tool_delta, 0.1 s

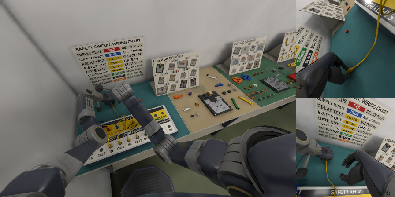R -171 514 402, -27 96 1, 1 0 100, 24, tips 15 27 125, 24 67 126, 6 67 126, -10 40 66, -21 39 60. L -289 692 493, -11 98 17, -82 1 -57, 0, tips 15 -35 124, 16 -58 126, 7 -44 69, -10 -40 61, -21 -40 55. Base. Head -11 52. Camera 708, 0 78 62, 100 0 0

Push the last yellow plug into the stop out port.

R501501501500500500499t500500500i499500500m500500500r500500499l500500500 L499501485501505496499t501491498i502512496m500500497r500499497l500500498 E500500
